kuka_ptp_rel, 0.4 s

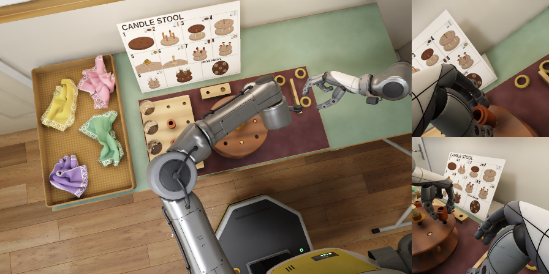R joints 47 75 -47 99 -69 45 -167, 590 -220 202, -20 54 -82, 94 34 0, 48, tips 13 19 134, 25 83 136, 6 83 135, -11 44 71. L joints 99 33 -90 87 -112 71 -99, 651 -29 163, -4 4 -100, -100 0 4, 25, tips 15 -27 134, 26 -67 135, 7 -69 135, -11 -47 60. Torso joints 677. Base. Camera 423 217 1087, 17 -6 -98, -30 -95 0

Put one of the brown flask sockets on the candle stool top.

L: PTP_REL {A1 -0.53, A2 -0.36, A3 -0.39, A4 0.00, A5 -0.72, A6 -0.26, A7 0.52}
L: GRIP(9.9)
L: SET_thumb({thumb_x 0.0, thumb_y -1.4, thumb_z -0.7})
